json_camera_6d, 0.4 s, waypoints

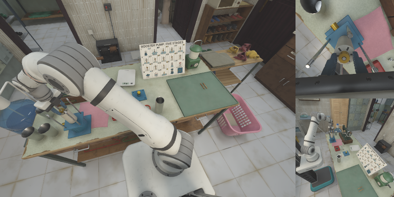R -485 63 652, 0 59 81, 28 -78 57, 36. Base. Camera 801, 0 -58 -81
{"arm": {"position": [-0.485, 0.063, 0.652], "rotation": [-0.960, -0.228, 0.163, 0.280, -0.776, 0.566], "gripper": 0.036}, "base": [0.000, 0.000, 0.000]}

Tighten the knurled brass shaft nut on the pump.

{"arm": {"position": [-0.485, 0.063, 0.652], "rotation": [-0.821, 0.462, -0.336, -0.571, -0.666, 0.479], "gripper": 0.036}, "base": [0.000, 0.000, 0.000]}
